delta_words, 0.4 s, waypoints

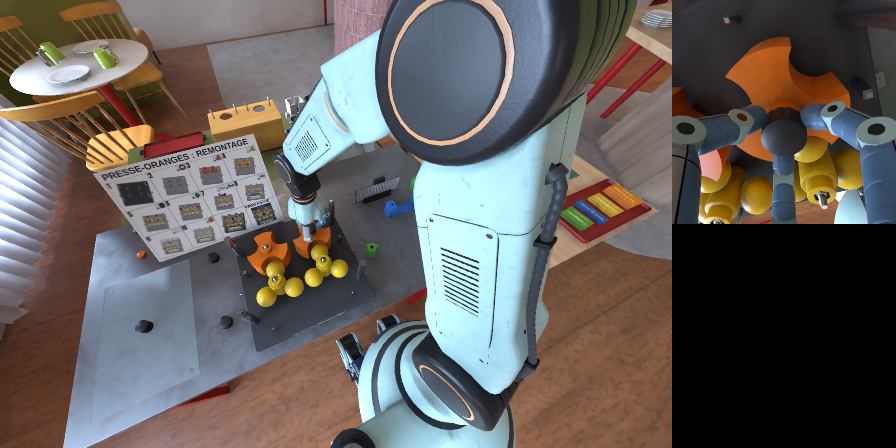R -75 559 338, 0 100 0, 86 0 -51, 30, tips 0 -23 145, 20 11 146, -19 11 145. Base. Camera 1489, 0 85 53, 100 0 0

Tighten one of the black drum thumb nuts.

R away 1 tipaway 0 open 6t500496500i503502500m497502500 B500500500
